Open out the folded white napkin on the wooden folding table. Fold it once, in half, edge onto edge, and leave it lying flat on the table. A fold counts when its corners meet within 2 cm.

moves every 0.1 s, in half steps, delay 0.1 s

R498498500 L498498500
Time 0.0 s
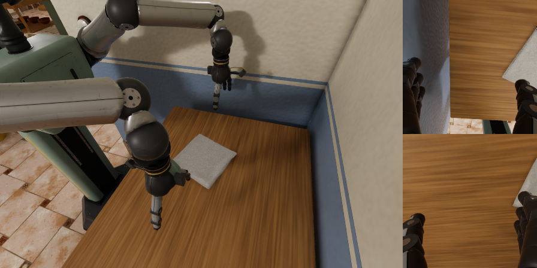C546 R471622310499600500533500595126t500425645i523574647m500574647r477574647e398534299 L514622425500600500467499405126t500576645i523426647m500426647r477426647e440534414

R498494500 L498494500
R496482503e505488505 L496482501e505488505
R496466503e505472503 L496466503e505472503
R496452501e505460505 L496454503e505462505
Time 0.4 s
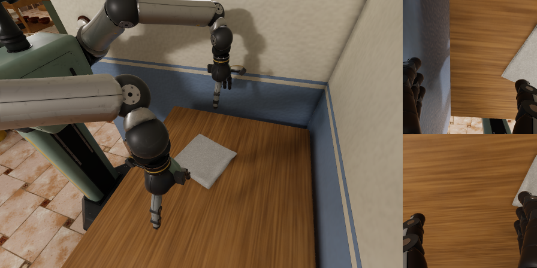C546 R471619311499600500533500595126t500425645i523574647m500574647r477574647e398532299 L514619425499600500467499405126t500576645i523426647m500426647r477426647e440532414

R498448500e506458507 L496448501e506460507
R498454502e507462507 L498454500e506462507
R498458502e507464505 L500458500e507464507
R498462500e507464503 L498462500e507464505
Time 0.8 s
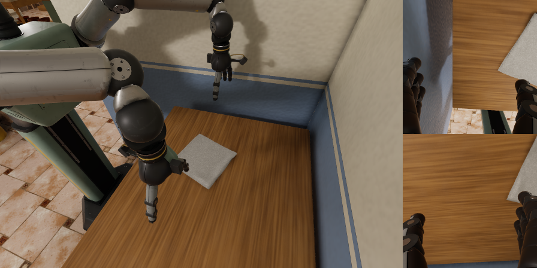C546 R471609311499600500533500595126t500425645i523574647m500574647r477574647e398523299 L514608425500600500467499405126t500576645i523426647m500426647r477426647e439523415

R498458500e505462503 L496458503e505462503
R496456501e505462505 L496456503e505462505
R496458503e505464505 L496458501e505464505
R498468502e509470502 L498470500e507470503
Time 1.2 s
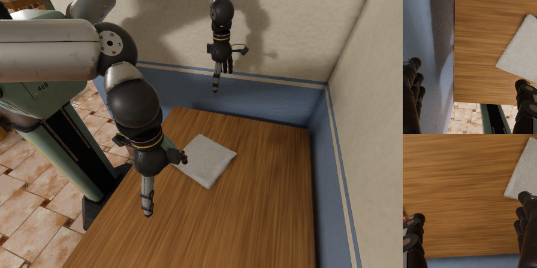C546 R471600310499600500533500595126t500425645i523574647m500574647r477574647e398514299 L514599425500600500467499405126t500576645i523426647m500426647r477426647e439513415

R498484500e509482502 L498484500e508482500
hold
hold
hold
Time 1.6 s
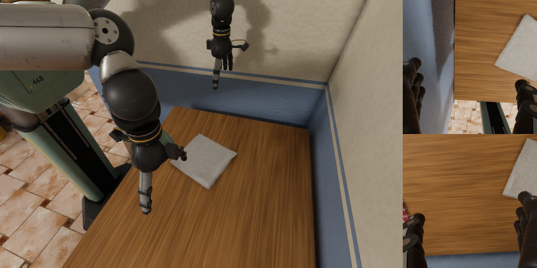C546 R471597310499600500533500595126t500425645i523574647m500574647r477574647e398509299 L514597425499600500467499405126t500576645i523426647m500426647r477426647e440509414

hold
R496496503
Li500497499r500497499
Li500488494r500488494
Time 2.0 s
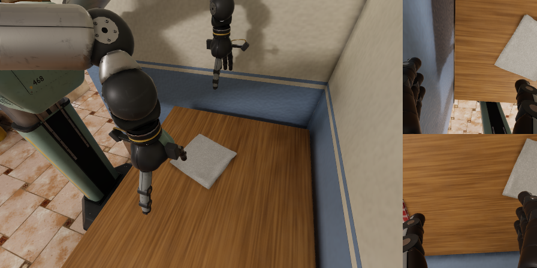C546 R471597311499600500533500595126t500425645i523574647m500574647r477574647e398509299 L513596425500600500467499405126t500576645i523426647m500426647r477426647e440509414

Li500482490r500482490
Li500481489r500481489
Li500486491r500486491
Li500490492r500490492
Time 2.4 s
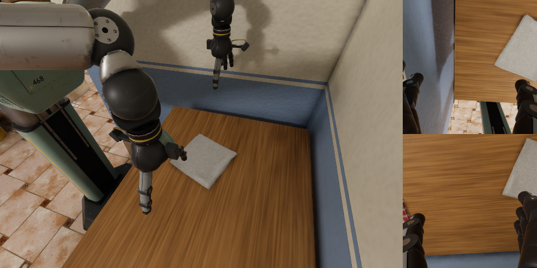C546 R471597310499600500533500595126t500425645i523574647m500574647r477574647e398509299 L514597425499600500467499405126t500576645i523407637m500426647r477407637e440509414

Li500492493r500492493
Li500494495r500494495
hold
Ri500504499r500504499 Li500499500r500499500
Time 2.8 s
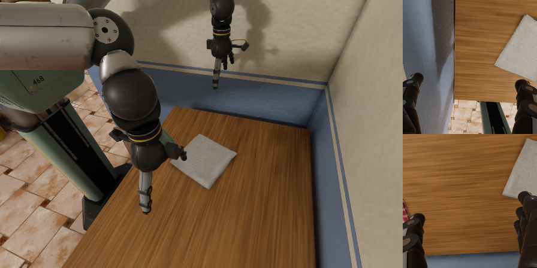C546 R471597311499600500533500595126t500425645i523574647m500574647r477574647e398509299 L514597425499600500467499405126t500576645i523398629m500426647r477398629e440509414

Ri500512494r500512494 Li500499500
Ri500518490r500518490
Ri500518490r500518490
Ri500514491r500514491
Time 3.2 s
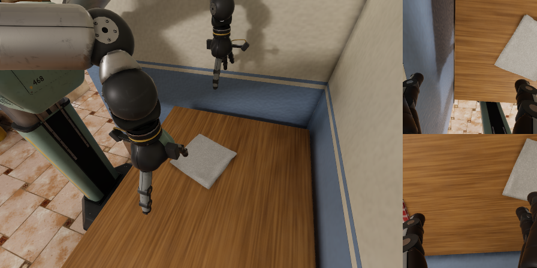C546 R471597310499600500533500595126t500425645i523587640m500574647r477587640e398509299 L514597425499600500467499405126t500576645i523397629m500426647r477398629e440509414

Ri500512491r500512491
Ri500505495r500505495 Lr500500499
Ri500504496r500504496
Rt500501500i500505496m500499500r500505496 Lt500499500i500499499m500501500
